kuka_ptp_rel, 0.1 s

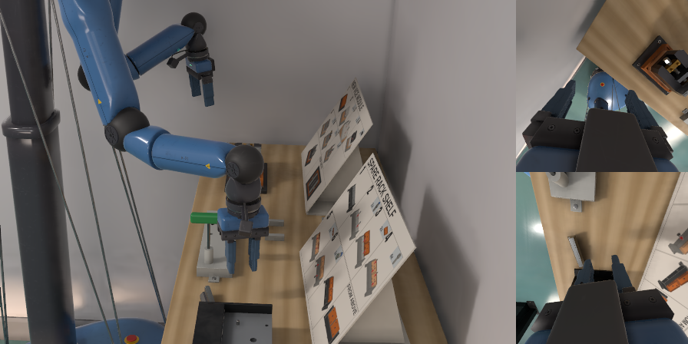R joints 35 17 81 0 -98 -141, 458 -478 957, 0 1 -100, 96 28 1, 36. L joints 29 -19 137 0 -111 -1, 295 333 1051, 11 6 -99, 47 -88 0, 94. Torso joints 845. Base. Camera 499 -1695 1700, -1 92 -40, 100 3 4

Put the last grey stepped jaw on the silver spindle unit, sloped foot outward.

R: PTP_REL {A1 1.74, A2 -1.52, A3 0.77, A4 -0.01, A5 0.72, A6 -1.74}
L: PTP_REL {A1 -0.16, A2 0.08, A3 -0.07, A4 -0.05, A5 -0.03, A6 0.14}
